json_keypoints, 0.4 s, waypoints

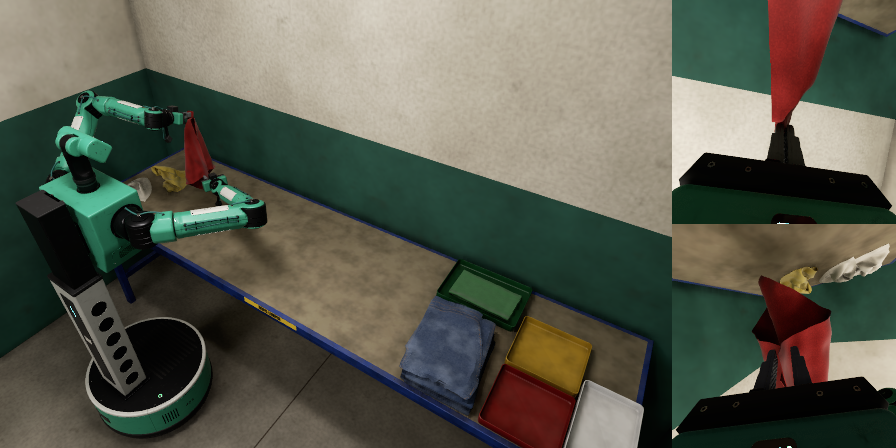R 611 22 231, 39 90 -20, -92 40 0, 20. L 621 90 536, 94 17 -31, -18 98 0, 3. Base. Camera -594 -1562 1470, 64 44 -63, 57 -82 0
{"right": {"points": [563.9, -86.0, 256.0, 629.7, 13.4, 231.5, 592.9, 29.6, 231.3]}, "left": {"points": [508.5, 70.0, 573.5, 618.7, 101.3, 536.1, 622.7, 79.1, 536.2]}, "base": [0.0, 0.0, 0.000]}

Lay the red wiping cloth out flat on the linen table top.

{"right": {"points": [563.6, -85.8, 256.4, 625.0, 15.4, 231.5, 597.5, 27.6, 231.5]}, "left": {"points": [508.4, 70.4, 574.1, 618.9, 99.8, 536.3, 622.4, 79.4, 536.3]}, "base": [0.6, -0.9, 0.000]}
